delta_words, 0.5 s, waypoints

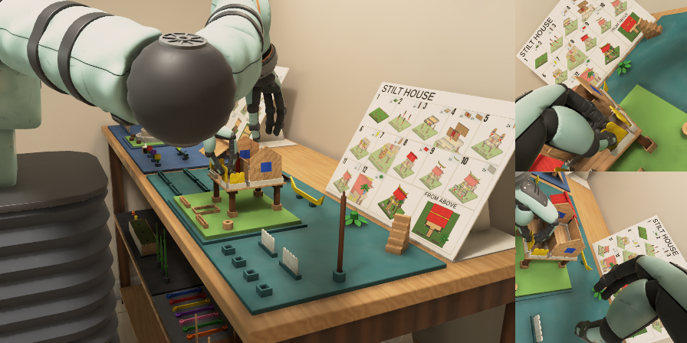R 12 160 784, 0 100 1, 48 -1 88, 40, tips 13 13 104, 18 66 105, 3 65 106. L -65 268 928, 13 99 2, -94 13 -31, 0, tips 13 -34 104, 17 -45 105, 4 -44 105. Base. Camera 388, 0 28 96, 100 0 0

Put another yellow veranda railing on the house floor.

R right 0 open 1t500500500i500500500m500500500 L down 1t500493498i500504499m500503499 B500500500
